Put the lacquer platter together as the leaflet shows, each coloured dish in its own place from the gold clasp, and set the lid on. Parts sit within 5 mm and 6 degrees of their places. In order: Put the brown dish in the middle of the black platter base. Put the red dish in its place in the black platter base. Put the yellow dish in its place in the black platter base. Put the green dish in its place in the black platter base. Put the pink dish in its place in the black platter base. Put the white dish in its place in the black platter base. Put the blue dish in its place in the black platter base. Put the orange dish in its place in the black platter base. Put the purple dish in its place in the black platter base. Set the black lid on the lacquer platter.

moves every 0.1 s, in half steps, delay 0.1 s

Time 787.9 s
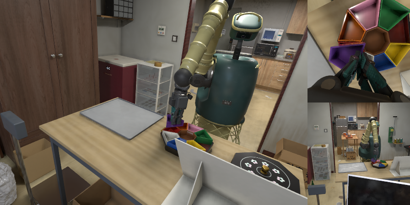C524 R545615448499600500535501406002e592468514

R608500443500452498500
R608498443500450498500
R602498446500454498500
R593500451500460496500
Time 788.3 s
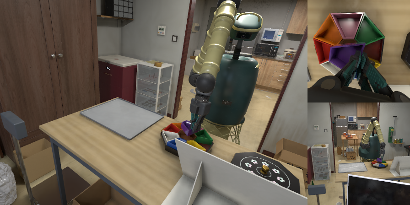C524 R568615436498600501566502425002e599469512

R568504464498470496500
R544506477498480498500
R521510490500490498500
R507512495
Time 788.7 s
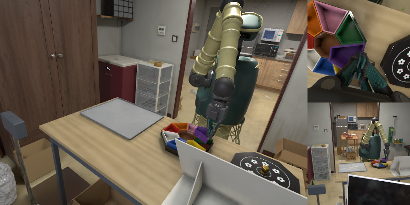C524 R583616428499600500582501442002e601471509

R502510498
hold
hold
hold
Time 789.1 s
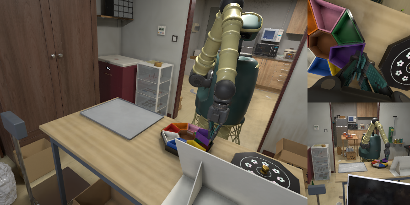C524 R584618427500600500582500443002e600472508

hold
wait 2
R498500500
hold
hold
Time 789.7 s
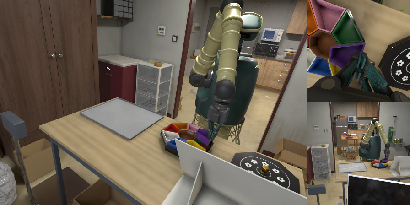C524 R584618427500600500582500443002e600472508

hold
R502512500498500500500
R500524500
R500528498
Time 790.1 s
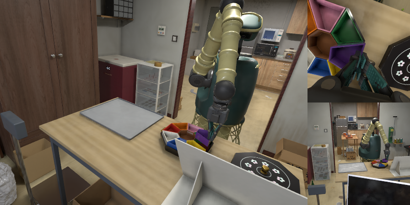C524 R584620427500600499582500443002e600472507

R500528500
R498528502
R496530502
R498526500
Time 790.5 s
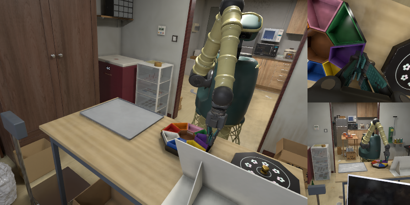C524 R584626427500600499582500443002e599475503

R500524500
R502518502
R502510502
R502504500
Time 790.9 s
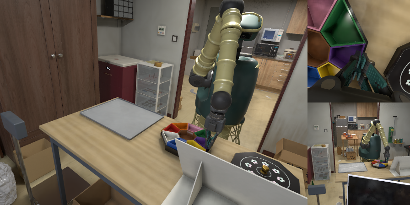C524 R584631427500600499582500443002e598477499

R500502500
hold
hold
R500502500500500500516
hold
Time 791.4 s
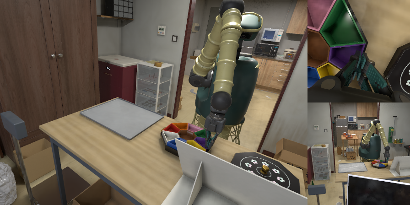C524 R584631427500600499582500443002e598477499

hold
hold
hold
hold
R500488500
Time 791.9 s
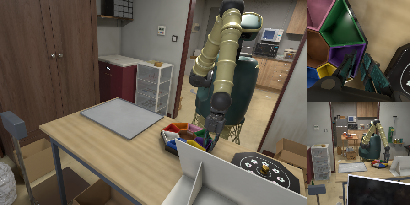C524 R584631427500600499582500443022e598477499

R500472500
R502452498
R507440495500498500500
R521454488500496500500
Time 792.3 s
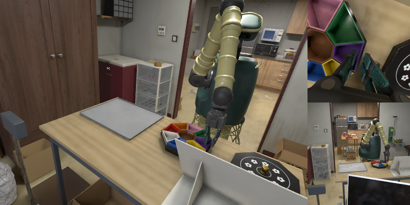C524 R584624427500600499583500444022e599475503

R540476477500494500530
R565494456502488500500e524512483
R588500442502484500500e508520469
R599502436500484500500e489524461
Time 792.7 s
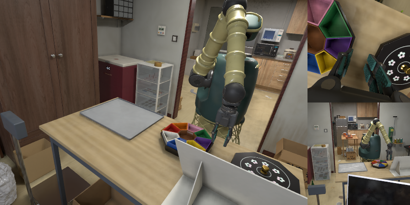C524 R595619420500600500586500450052e603474505

R603502434500482500500e491526459
R607500431500480498500e494532452
R607500431500482498500e504536451
R599500436500482498500e498536452
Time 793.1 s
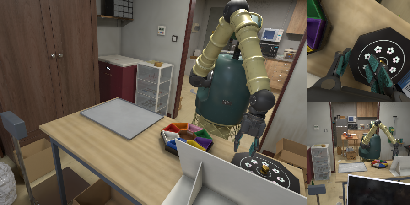C524 R614619408499600500592501460052e603480495

R588500445500484498500e505536457
R566500458498488498500e508528469
R541502475e497518478
R519502490498496500500e482510486
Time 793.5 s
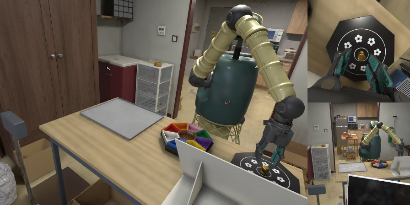C524 R634619395500600500596501471052e605487486

R506504497e479506490
R500510500500500498500e487506491
R502512500e497506492
R502510500e502504496
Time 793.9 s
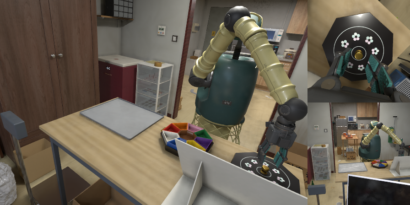C524 R635620394500600500596500472052e602489484

Re500502498
hold
hold
R500510502
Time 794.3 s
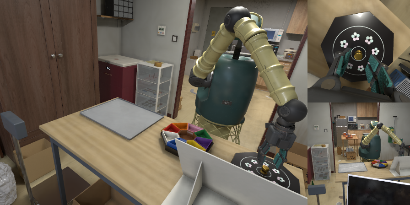C524 R635622394500600500596500472052e602490483

R500522502
R500532500
R500536498
R498534500
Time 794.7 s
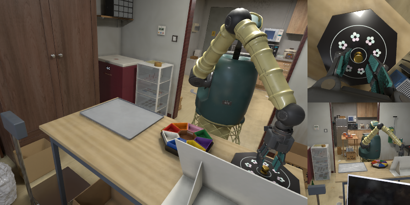C524 R635626394500600500596500472052e603492481

R498526500
R500516500
R502508502
hold
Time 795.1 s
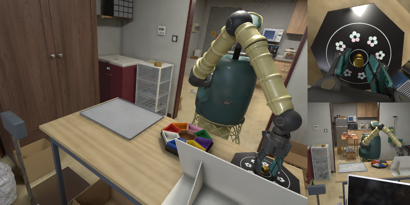C524 R635632394500600500596500472052e603494479

R500500500
R500500500500500500460
R500500500500500500460
R500500500500500500460
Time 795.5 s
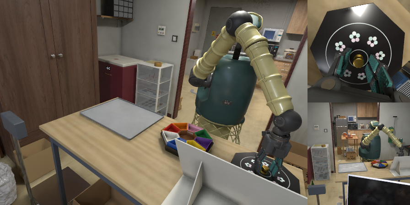C524 R635632394500600500596500472046e603494479

R500498500500500500464
hold
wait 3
R500488500
R500472500
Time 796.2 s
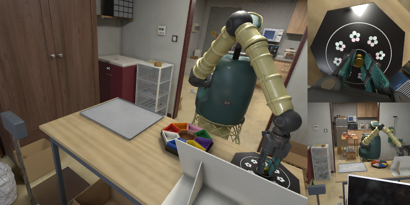C524 R635632394500600500596500472025e603494479

R500438502
R498412504
R487414510
R472436517
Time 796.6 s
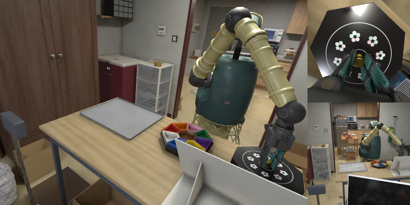C524 R635620394500600500596500472025e602489484

R445466532e456468537
R419486550e442468541
R399496566e433466546
R391496571e432464552
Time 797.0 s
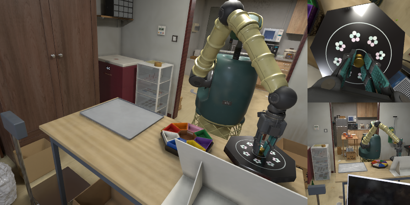C524 R627612400500600500596500472025e594482493

R392498573500498502500e432468552
R390500573
R389498571
R387498571
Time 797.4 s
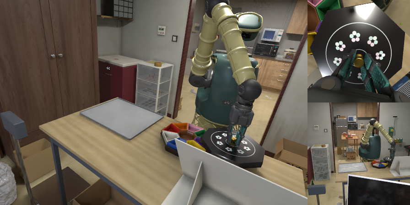C524 R600612417500600499596500473025e578474505

R387498571
R389498569
R395498567502498500500e430492560
R400498562e434496560
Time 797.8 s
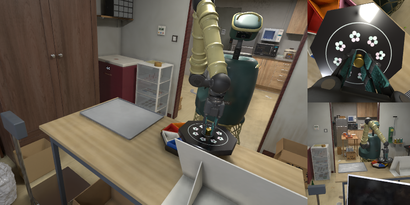C524 R576612432500600499596499473025e564470518

R423500549e455498543
R449500532e475498527
R476508515e491500505
R491514505e499504492
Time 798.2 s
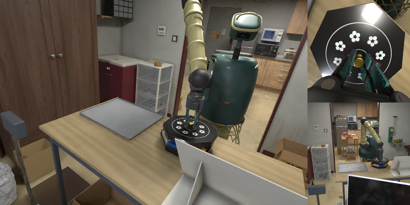C524 R560613443501600500597499474025e552470528

R498510500500500502500e503502492
hold
hold
hold
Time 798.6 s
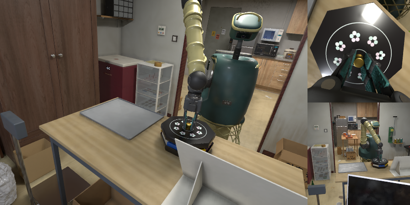C524 R558615444500600500597500474025e552470527

hold
R502504500
R504512502
R504520502
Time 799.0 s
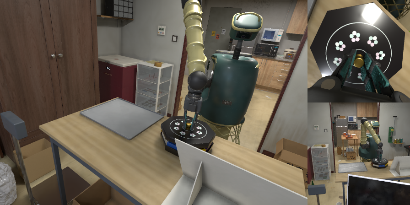C524 R558615444500600500597500474025e552470527

R500522500
R500522500
R500520502
R500516502
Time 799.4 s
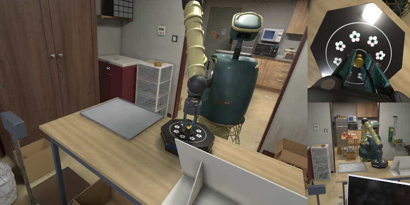C524 R559620444500600500597500474025e552472523

R502512500
R502506500
R500502500
hold
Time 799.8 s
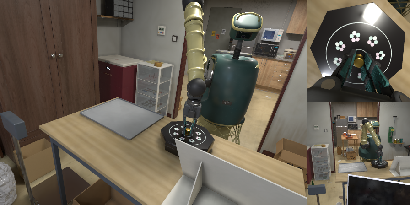C524 R559623444500600500597500474025e553473520

hold
R500498500
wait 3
R502500500500500500527
hold
hold
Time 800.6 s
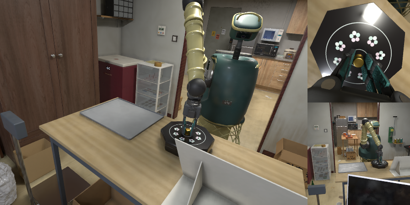C524 R559623444500600500597500474039e553473520

hold
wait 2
R500490500500500500540
R500474500500500500540
R502442502500500500540
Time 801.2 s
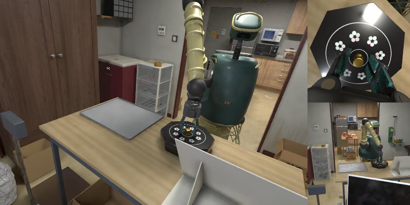C524 R559623444500600500597500474052e553473521

R504414502500500500540
R502400500500500500521
R502404500
R500434500e497488545
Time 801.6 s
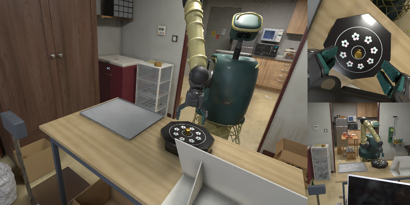C524 R559606444500600499597500474112e554468533

R500460498e495494525
R500484498e497498508
hold
hold
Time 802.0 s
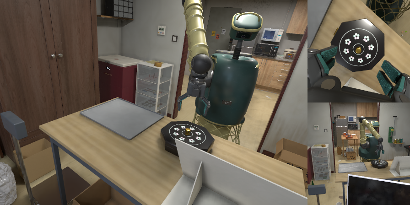C524 R559596444500600500597500474112e553466540

hold
hold
hold
hold
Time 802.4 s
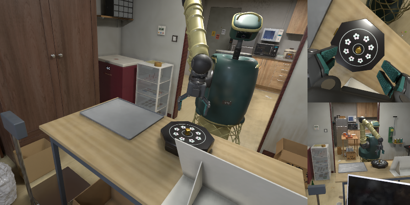C524 R559596444500600500597500474112e553466540

hold
hold
hold
hold
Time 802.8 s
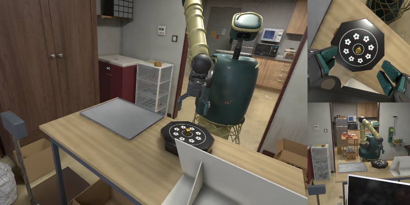C524 R559596444500600500597500474112e553466540

done
